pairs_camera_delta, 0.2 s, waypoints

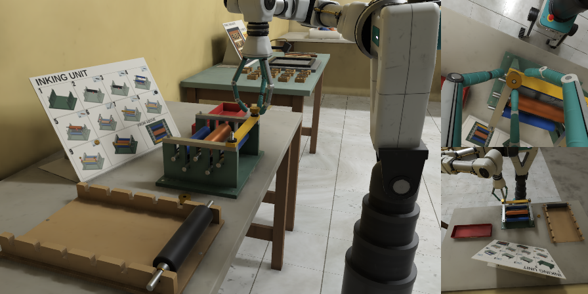R 101 -112 1097, 0 93 37, -46 33 -83, 43, tips 0 -28 199, 24 14 200, -24 14 199. Camera 457, 0 -93 -37

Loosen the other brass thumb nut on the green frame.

position x=+0 y=+0 z=+0 rotation rx=+0.0 ry=-0.1 rz=-0.1 grip=-3 thumb thumb_x=+0 thumb_y=+2 thumb_z=+0 index index_x=-3 index_y=-2 index_z=-1 middle middle_x=+1 middle_y=-1 middle_z=+0
